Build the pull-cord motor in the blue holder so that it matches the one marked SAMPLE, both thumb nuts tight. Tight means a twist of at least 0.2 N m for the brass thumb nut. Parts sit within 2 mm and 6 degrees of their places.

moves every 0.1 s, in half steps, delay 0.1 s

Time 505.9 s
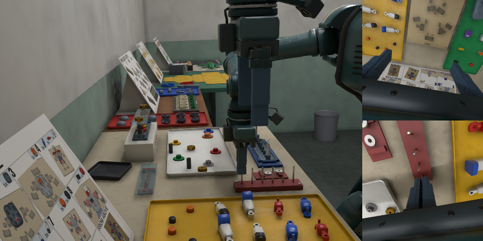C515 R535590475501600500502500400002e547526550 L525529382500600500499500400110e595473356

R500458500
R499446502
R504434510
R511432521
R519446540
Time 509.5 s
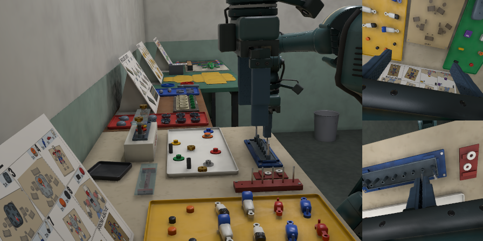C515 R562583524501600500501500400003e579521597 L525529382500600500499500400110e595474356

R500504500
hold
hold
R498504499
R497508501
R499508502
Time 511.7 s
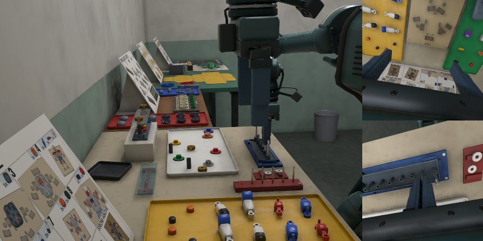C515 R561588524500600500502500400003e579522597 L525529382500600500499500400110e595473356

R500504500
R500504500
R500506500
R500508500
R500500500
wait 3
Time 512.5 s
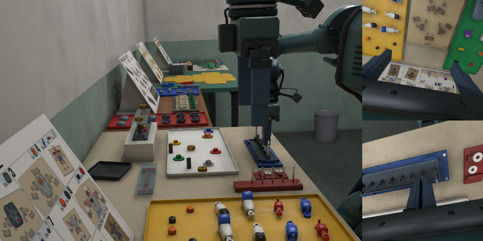C515 R561589524500600500502500400003e579522597 L525529382500600500499500400110e595473356

hold
hold
R500502500
R500504500
R500508500
hold
hold
R500510500
hold
R500508500
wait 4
R500500500
hold
hold
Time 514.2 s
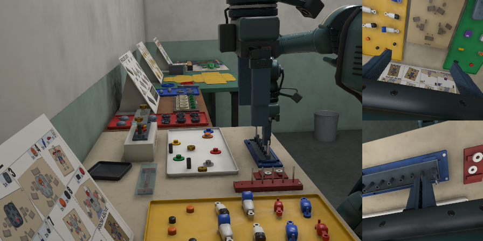C515 R561589524501600500502500400003e579523597 L525529382500600500499500400110e595473356

hold
R500500500500500500515
R500500500500500500509
hold
hold
hold
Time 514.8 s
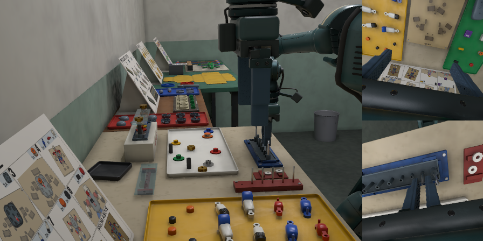C515 R561589524501600500501500400012e579523597 L525529382500600500499500400110e595473356

hold
R500494500
R499484502
R498466499
R497452492
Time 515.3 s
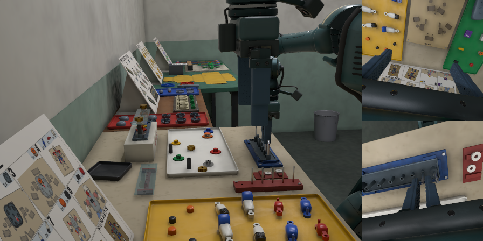C515 R561586524500600500501500400012e579522597 L525529382500600500499500400110e595473356

R487454473
R478468453
R471484437
R471496431
R470502430
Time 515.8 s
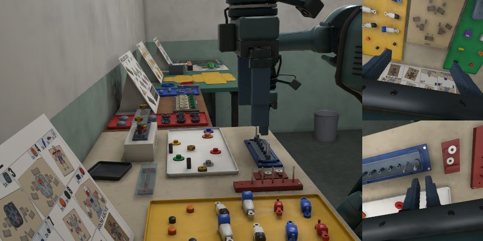C515 R556578512501600500502500400012e569519590 L525529382500600500499500400110e595473356

R470504430
R470504430500500500500e449502433
R471502431e455498435
R473502431
R473504431
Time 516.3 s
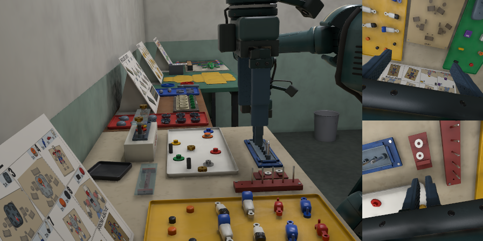C515 R549578493501600501501501400012e554520571 L525529382500600500499500400110e595473356

R471506431
R474512436
R479528449
R486546464
R494548483
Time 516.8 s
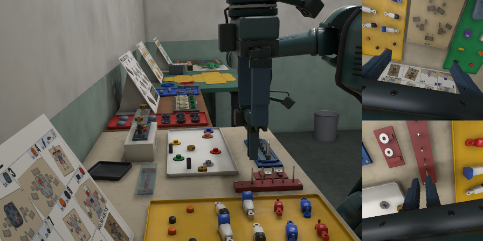C515 R542583477501600501501501400012e547523553 L525529382500600500499500400110e595473356

R498542495
R500530500
R500518500
hold
R500502500
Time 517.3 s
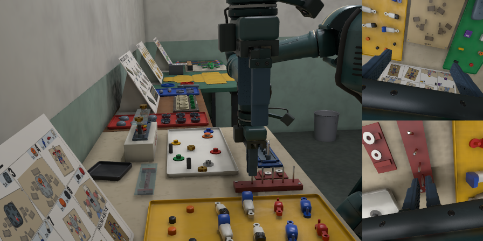C515 R542592476501600501501501400012e547528551 L525529382500600500499500400110e595473356

hold
hold
R500500500500500500488
hold
hold
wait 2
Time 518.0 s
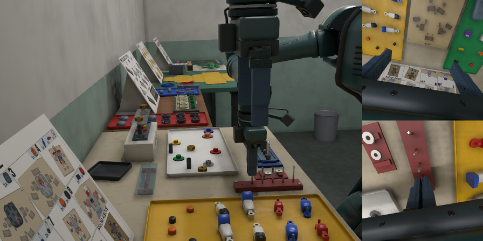C515 R542592476501600501502501400002e547528551 L525529382500600500499500400110e595473356

hold
R500490500
R500478500
R500460500
R498446499
R500434500
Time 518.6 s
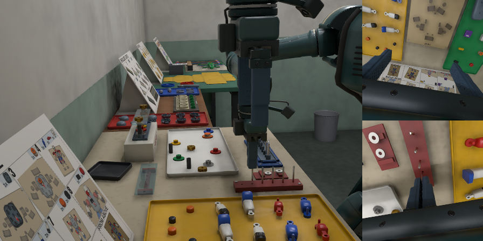C515 R542585476501600501502501400002e547526551 L525529382500600500499500400110e595473356

R503430508
R511442528
R518460548
R524480563
R527494569
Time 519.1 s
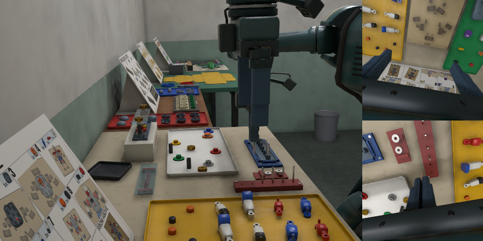C515 R544571483500600500502500400002e548518557 L525529382500600500499500400110e595473356

R527500569
R527502567
R529502569
R528502571
R527502573
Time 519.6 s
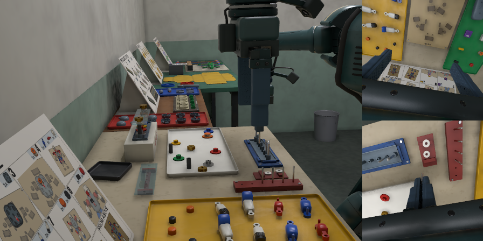C515 R552571502500600500502500400002e557517576 L525529382500600500499500400110e595473356

R527502573
R528502571e566490562
R526502570
R527508569
R526520564
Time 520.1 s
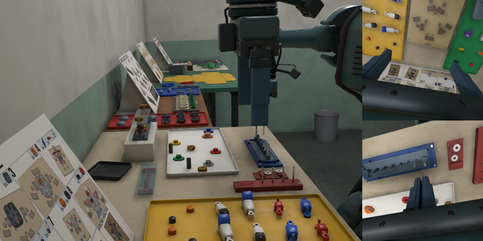C515 R559571521500600500502500400002e574516594 L525529382500600500499500400110e595473356

R517536543
R505550519
R500552506
R501544503
R502530501
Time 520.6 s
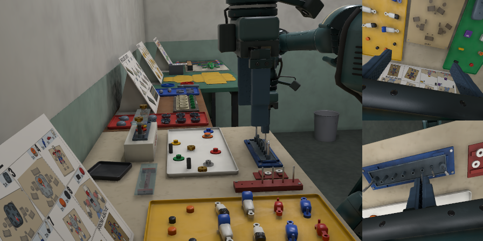C515 R562582529501600501502501400002e586520601 L525529382500600500499500400110e595473356

R500518500
R498508499
hold
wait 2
R499500502
hold
